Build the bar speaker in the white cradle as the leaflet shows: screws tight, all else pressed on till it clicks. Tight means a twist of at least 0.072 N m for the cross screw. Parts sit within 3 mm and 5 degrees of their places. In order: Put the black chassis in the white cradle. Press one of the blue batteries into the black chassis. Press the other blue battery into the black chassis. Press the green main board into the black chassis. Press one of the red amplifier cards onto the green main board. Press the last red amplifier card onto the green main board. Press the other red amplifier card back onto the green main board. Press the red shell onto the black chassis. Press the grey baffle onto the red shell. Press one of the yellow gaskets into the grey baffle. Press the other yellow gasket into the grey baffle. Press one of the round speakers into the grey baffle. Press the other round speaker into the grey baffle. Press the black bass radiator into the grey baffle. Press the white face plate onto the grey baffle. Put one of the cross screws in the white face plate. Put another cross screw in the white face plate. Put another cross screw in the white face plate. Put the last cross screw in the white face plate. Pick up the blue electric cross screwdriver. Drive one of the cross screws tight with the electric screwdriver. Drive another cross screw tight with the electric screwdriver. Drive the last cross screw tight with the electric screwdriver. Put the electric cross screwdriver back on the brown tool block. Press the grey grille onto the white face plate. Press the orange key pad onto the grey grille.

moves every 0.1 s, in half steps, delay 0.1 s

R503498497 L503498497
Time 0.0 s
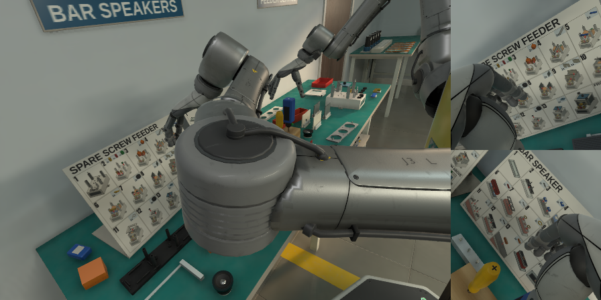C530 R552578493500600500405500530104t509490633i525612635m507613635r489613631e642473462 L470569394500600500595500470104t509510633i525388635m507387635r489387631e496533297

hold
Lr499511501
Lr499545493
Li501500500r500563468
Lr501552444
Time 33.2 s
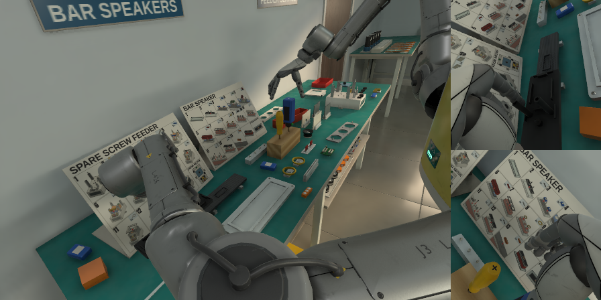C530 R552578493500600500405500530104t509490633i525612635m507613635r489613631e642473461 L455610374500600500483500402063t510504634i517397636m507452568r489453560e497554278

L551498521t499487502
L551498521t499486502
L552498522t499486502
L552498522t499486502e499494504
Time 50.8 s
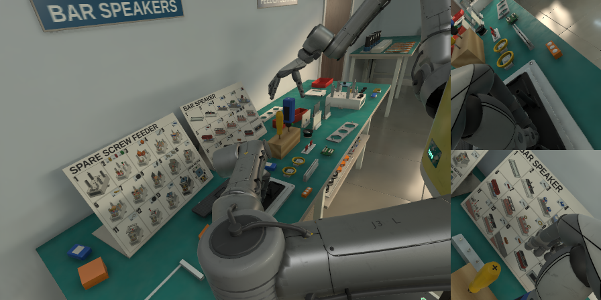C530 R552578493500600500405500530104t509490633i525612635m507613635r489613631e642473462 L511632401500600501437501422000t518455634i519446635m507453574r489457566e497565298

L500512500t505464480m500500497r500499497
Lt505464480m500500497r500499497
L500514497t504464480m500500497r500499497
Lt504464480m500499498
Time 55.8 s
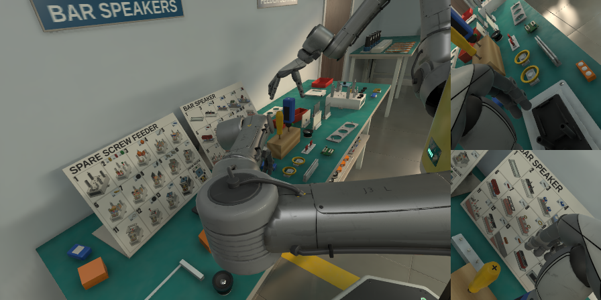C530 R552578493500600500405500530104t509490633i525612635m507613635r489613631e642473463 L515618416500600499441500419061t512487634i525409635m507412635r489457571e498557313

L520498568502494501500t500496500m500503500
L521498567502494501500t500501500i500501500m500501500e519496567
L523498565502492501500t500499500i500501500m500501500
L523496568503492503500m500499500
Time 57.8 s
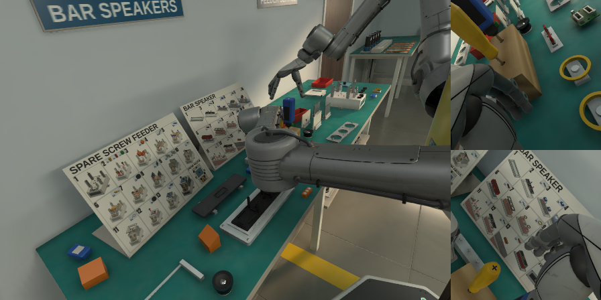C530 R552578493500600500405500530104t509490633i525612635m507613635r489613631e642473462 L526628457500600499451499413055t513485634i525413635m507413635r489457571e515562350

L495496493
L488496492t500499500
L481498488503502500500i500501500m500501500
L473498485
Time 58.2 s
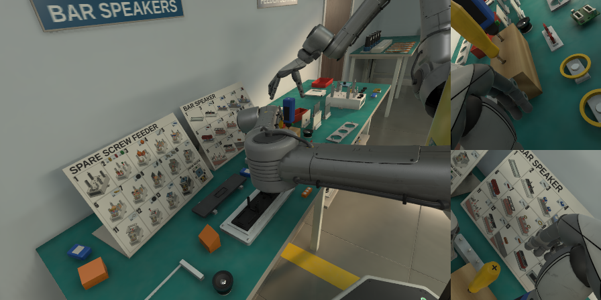C530 R552578493500600500405500530104t509490633i525612635m507613635r489613631e642473462 L524627457500600500451500413055t513485634i525413635m507413635r489457571e514563349

L465496482501504498500t500496500i500502500m500502500
L461494481t500499500i500501500
L461496481501504498500t500497500i500502500m500502500
L462498480t500501500i501500500m501500500
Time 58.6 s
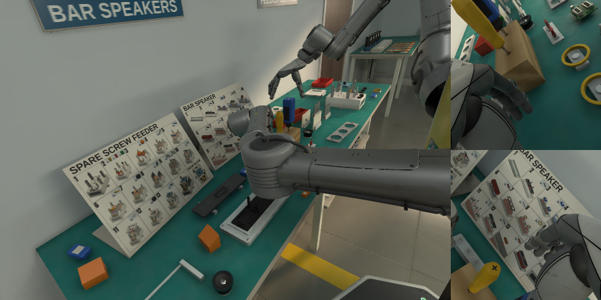C530 R552578493500600500405500530104t509490633i525612635m507613635r489613631e642473462 L516627453501600501449501414051t513482634i525415635m507415635r489457571e512564346

L469504484502502501500m501500500
L479510487500502500500m500499500
L490514494m499500500
L497512497i499500500
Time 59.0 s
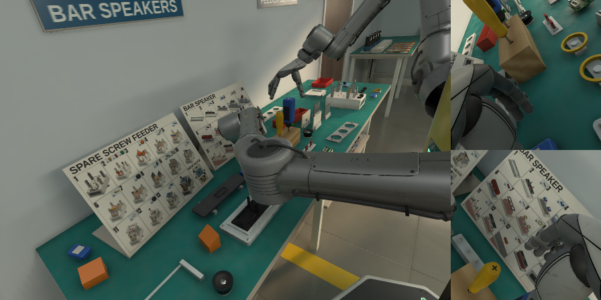C530 R552578493500600500405500530104t509490633i525612635m507613635r489613631e642473462 L510629451501600501448502415052t513483634i526415635m507415635r489457571e512566345

L501506498
L503500497
hold
hold
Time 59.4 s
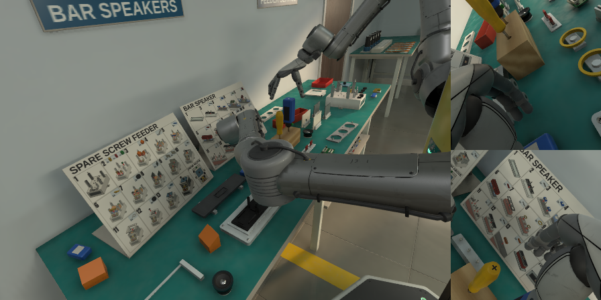C530 R552578493500600500405500530104t509490633i525612635m507613635r489613631e642473462 L510631451501600501448502415052t513483634i525415635m506415635r489457571e513567346

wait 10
L497498495t500499500i500501500m500501500
L490498494t500498500m500502500
L485498492t500497500
L487500491502498501500t500492499i500503500m500503499r500500498e499496502
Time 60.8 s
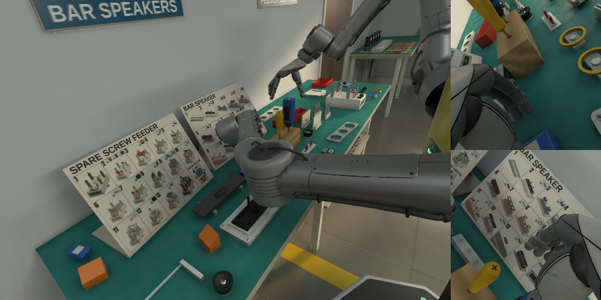C530 R552578493500600500405500530104t509490633i525612635m507613635r489613631e642473462 L509630450501600501448502415050t513482634i525416635m506417635r489457571e513567345

L488506492t500499500i501500500m501500500r500500501
L492512493t500502500i500501500r500500501
L498516496
L500516497i500501500
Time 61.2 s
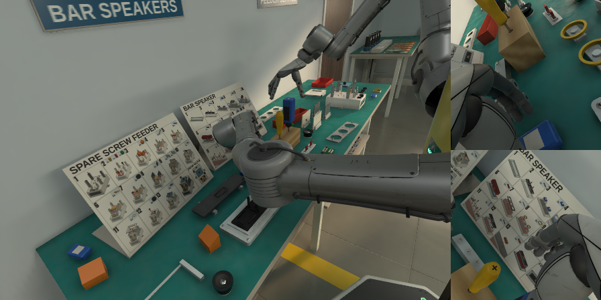C530 R552578493500600500405500530104t509490633i525612635m507613635r489613631e642473462 L506633449501600502448502414047t514480634i526417635m507417635r489457571e512567345

L503514497
L503512497m499500500
hold
hold
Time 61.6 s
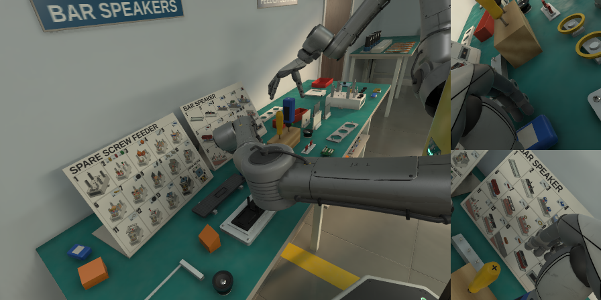C530 R552578493500600500405500530104t509490633i525612635m507613635r489613631e642473462 L506636449501600502448502414048t513481634i526417635m507417635r489457571e513569345

hold
Lt500497500i500503500m500503500
Lt501496500i500505500m500505500
Lt501496500
Lt500501500i500505500m500505500
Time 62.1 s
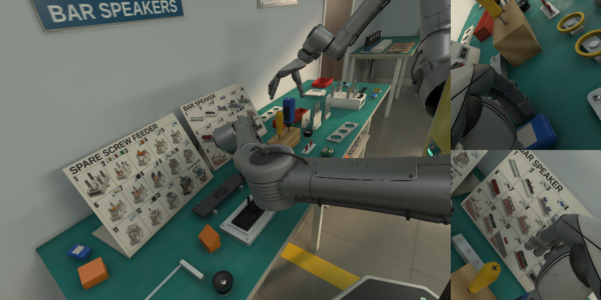C530 R552578493500600500405500530104t509490633i525612635m507613635r489613631e642473462 L506636449501600502448502414042t514479634i526421635m506421635r489457571e513569345

Li500505500m500505500
Li500505500m500505500
Li500505500m500505500
Li500505500m500505500
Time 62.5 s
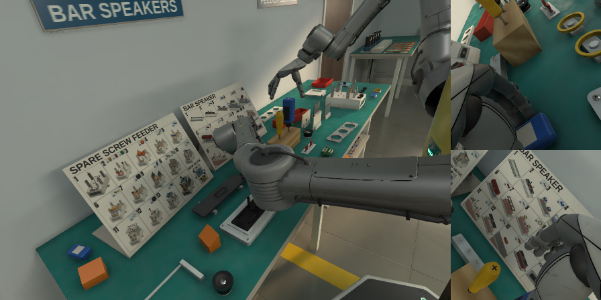C530 R552578493500600500405500530104t509490633i525612635m507613635r489613631e642473462 L506636449501600502448502414036t514480634i526428635m506427635r489457571e513569345

Li500502500m500505500
Li500499500m500505500
Lt500494500i500502500m500502499
Lt501484498i499507498m500505497r500500497
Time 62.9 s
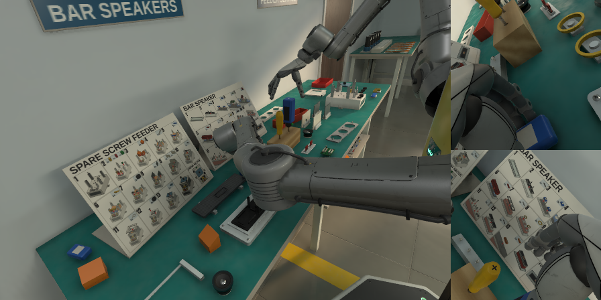C530 R552578493500600500405500530104t509490633i525612635m507613635r489613631e642473462 L506636449501600502448502414034t513480634i526429635m506431636r489457571e513569345

Lt502476495i498511497m500509496
Lt502477495i498511497m500510496r500500497
Lt502476494i499512496m500512495r500500497
L501494498t502476494r500500497
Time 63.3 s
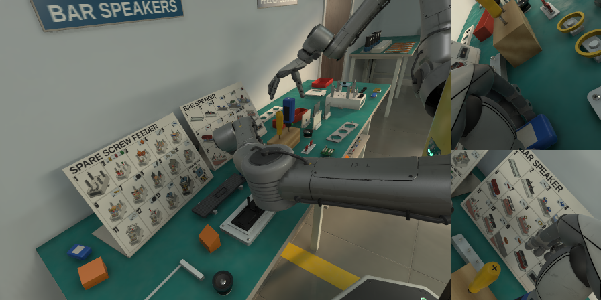C530 R552578493500600500405500530104t509490633i525612635m507613635r489613631e642473462 L506636449501600502448502414031t514478634i526431635m507431635r489457568e513569345

L501488498t502476494r500500497
L504480498t502476495i498511497r500499497
L503472497t502476494r500499497
L503462497t502476494r500499497
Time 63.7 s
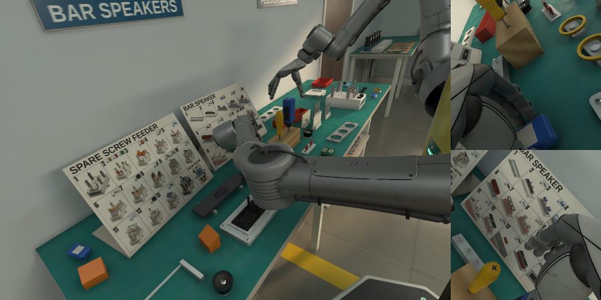C530 R552578493500600500405500530104t509490633i525612635m507613635r489613631e642473462 L506632449501600502448502414030t514478634i526431635m508431635r489456563e512567345

L503456500t502476494
L505450497t502476494r500499498
L512446489t502476494e485466490
L512454484500494500500t502476494r500498499
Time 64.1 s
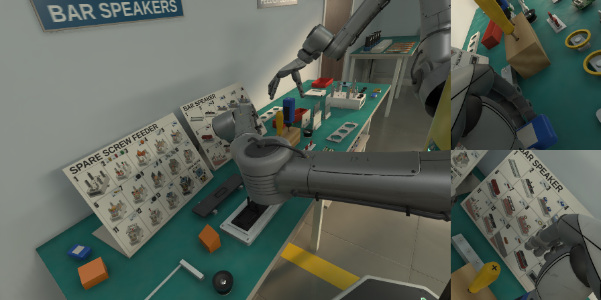C530 R552578493500600500405500530104t509490633i525612635m507613635r489613631e642473462 L507623449500600502448502414030t514478634i526431635m508431635r489455561e510561343

L509470484500484500500t502476494
L509484487500476500500t502476494
L509492487500474500500t502476494
L509492484501476498500t502476494
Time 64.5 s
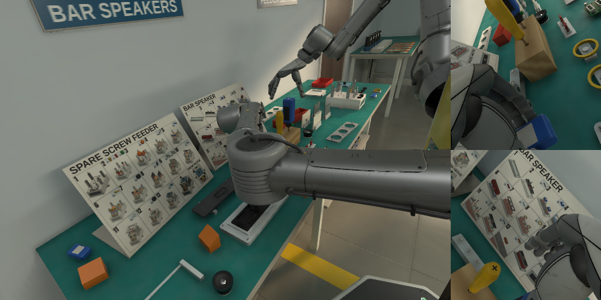C530 R552578493500600500405500530104t509490633i525612635m507613635r489613631e642473462 L509619446500600502462501407030t514478634i526431635m508431635r489453560e506557336

L510494482501476498500t502476494
L512496481500476500500t502476494
L513496479500476500500t502476494m498512496
L513496479500474500500t502476494
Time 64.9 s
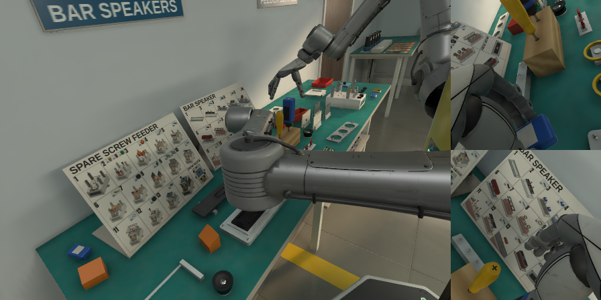C530 R552578493500600500405500530104t509490633i525612635m507613635r489613631e642473462 L511618443500600502480502402030t514478634i526431635m507431635r489453560e503555330

L513498479501474498500t502476494
L511498478501476498500t502476494e493504481
L511498478500476500500t502476494
L512496481500474500500t502476494
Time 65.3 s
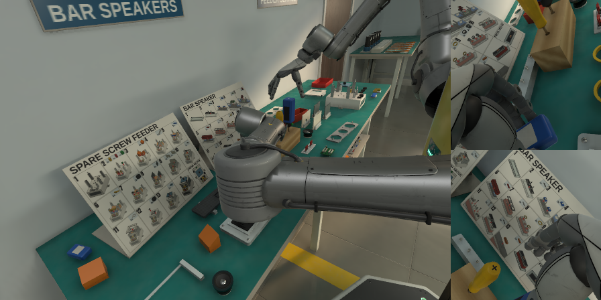C530 R552578493500600500405500530104t509490633i525612635m507613635r489613631e642473462 L513618439500600502499502400030t514478634i526431635m506431636r489453560e501556325

L513498479500474500500t502476494
L511498478500476500500t502476494
L511498478500476500500t502476494
L511498478500476500500t502476494
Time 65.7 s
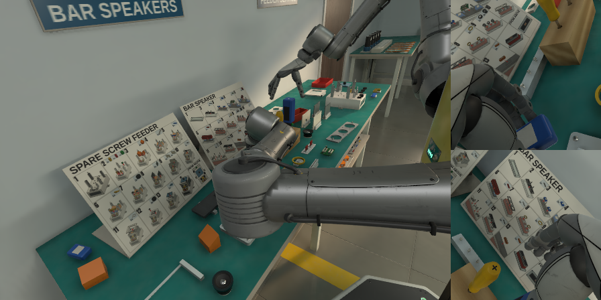C530 R552578493500600500405500530104t509490633i525612635m507613635r489613631e642473462 L516618434499600502518502402030t514478634i526431635m506431636r489453560e500560322

L513498479500476500500t502476494
L513498479500474500500t502476494
L513500479499474502500t502476494
L511498478499476502500t502476494
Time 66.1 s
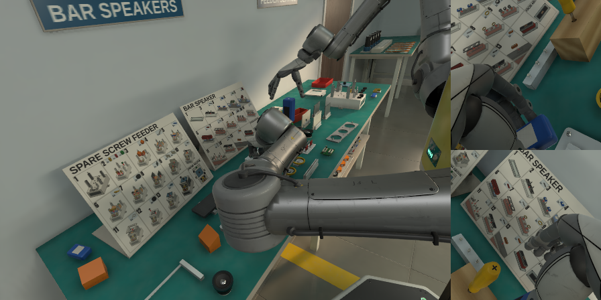C530 R552578493500600500405500530104t509490633i525612635m507613635r489613631e642473462 L518618430499600502537503407030t514478634i526431635m506431636r489453560e501564320

L510498480500476500500t502476494m500511495
L510498480498476499500t501476494e503506505
L513498479498476499500t501476494e503504508
L513498479499476502500t501476494e505508510
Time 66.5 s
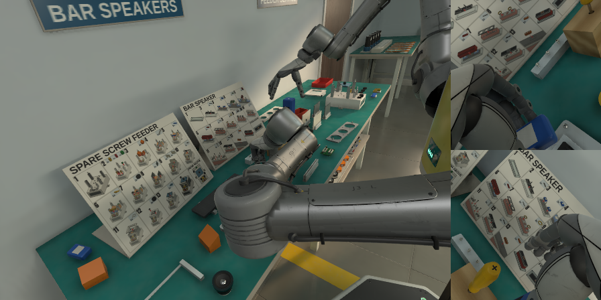C530 R552578493500600500405500530104t509490633i525612635m507613635r489613631e642473462 L520618426499600502553502415030t514478634i526431635m506431635r489453560e501567320

L513498479499474502500t501476494e505510510
L512498481500474500500t501476494e506510511
L512502481500476500500t501476494
L509504484499476502500t501476494
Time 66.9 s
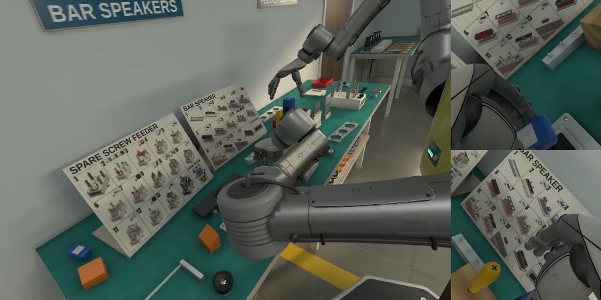C530 R552578493500600500405500530104t509490633i525612635m507613635r489613631e642473463 L523618422498600502570502429030t514478634i526431635m506431635r489453560e502569321

L509504487497476500500t501476494
L508510485500482500500t501476494
L506524484500492500500t501476494
L502532486t501476494
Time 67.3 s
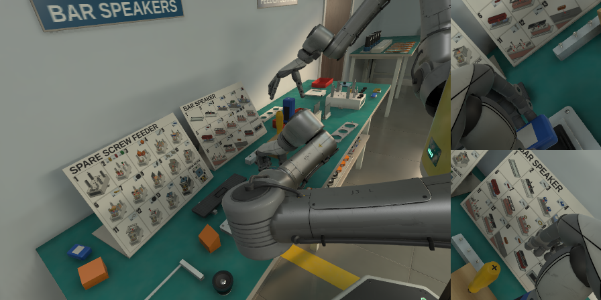C530 R552578493500600500405500530104t509490633i525612635m507613635r489613631e642473463 L524621420498600501577502437030t514478634i526431635m506431635r489453560e504573322

L499532492t501476494
L500526494t501476494e501510498
L500518494500498500500t501476494m500511496
L498510496t501476494
